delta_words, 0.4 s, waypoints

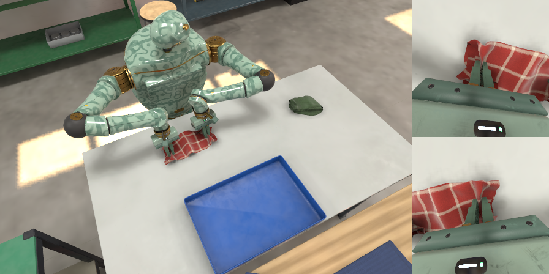R -198 975 592, 12 97 -23, -87 -1 -49, 9. L -30 975 687, 13 96 -23, -87 0 -49, 3. Base. Camera 992, -3 82 57, 100 4 0

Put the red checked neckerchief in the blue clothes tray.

R right 2 up 13 tipaway 0 close 3 L left 1 up 13 near 1 tipaway 0 close 1 B500500500
